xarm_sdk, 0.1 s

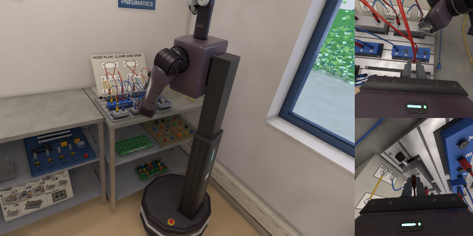R 536 -201 926, 37 34 -86, -68 73 -1, 11. L 376 -119 983, 54 -19 -82, -33 -95 0, 12. Base. Camera -481 1031 1612, 43 -75 -51, -82 -56 14
right.set_servo_cartesian([535.5, -201.2, 926.0, -179.3, 30.2, -136.6])
right.set_gripper_position(85)
left.set_servo_cartesian([376.5, -119.2, 983.4, -179.9, -35.0, -19.1])
left.set_gripper_position(95)
base.move(0.0, 0.0, 0.0)

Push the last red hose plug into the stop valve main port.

right.set_servo_cartesian([535.6, -201.2, 919.1, -179.8, 30.6, -136.8])
right.set_gripper_position(3)
left.set_servo_cartesian([376.7, -119.4, 983.5, -179.9, -35.0, -19.0])
left.set_gripper_position(1)
